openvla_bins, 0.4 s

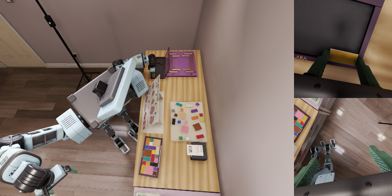R -378 375 720, 7 51 86, -72 62 -30, 110. L 63 -247 1631, 8 51 86, -7 86 -50, 58. Base. Camera 1310, -7 -51 -86

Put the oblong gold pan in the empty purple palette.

128 128 128 128 128 128 255 128 129 128 128 128 128 124 128 128 128
